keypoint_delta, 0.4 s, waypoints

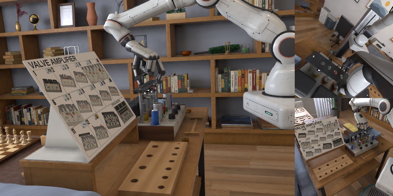R -9 191 1302, -3 100 -1, 97 2 -23, 48, tips 22 34 176, 34 103 178, 9 103 177, -14 61 79, -31 60 72. Base. Camera 1178, -1 20 98, 100 6 0

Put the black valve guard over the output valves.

R501506500546500489455498510t501528492i499484497m500485496r500499500l501499500 B500500500
